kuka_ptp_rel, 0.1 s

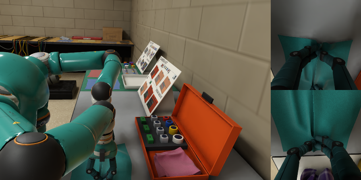R joints 101 86 -73 137 90 -80 76, 375 -227 18, -1 0 -100, 100 -1 -1, 0, tips 0 -7 145, 12 6 147, -12 3 146. L joints 125 33 -86 111 -87 78 104, 374 -54 18, 0 -1 -100, 100 -1 0, 0, tips 0 8 145, 12 -3 146, -12 -3 147. Torso joints 334. Base. Camera 377 -771 518, 16 93 -34, 99 -15 5

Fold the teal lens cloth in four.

R: PTP_REL {A1 0.30, A2 0.19, A3 0.30, A4 0.11, A5 0.52, A6 -0.27, A7 -0.04}
L: PTP_REL {A1 0.30, A2 0.04, A3 0.30, A4 0.06, A5 0.38, A6 0.25, A7 0.06}
L: GRIP(0.5)
